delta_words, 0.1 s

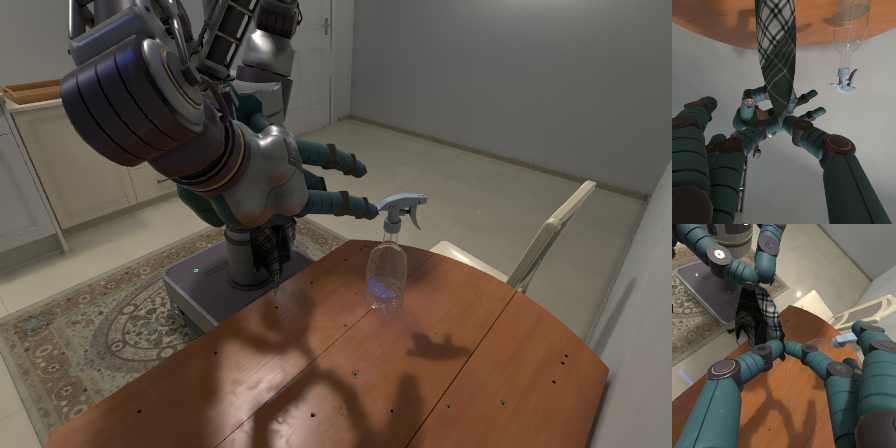R -69 315 540, 24 68 70, 94 -34 1, 0, tips 0 -16 231, 37 124 233, 0 12 232, -37 124 232. L -133 265 647, 52 17 -84, 85 1 53, 0, tips 0 12 233, 37 -123 233, 0 -15 237, -37 -123 233. Camera 1354, 1 53 85, 100 -2 0

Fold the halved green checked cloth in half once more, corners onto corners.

R right 8 up 17 near 1 tipnear 9 ccw 12 tipright 3t500510496m500488495r500499500 L left 5 down 2 near 2 tipnear 1 ccw 1 tipright 1 open 1t500491496i500500500m500515494r500500500
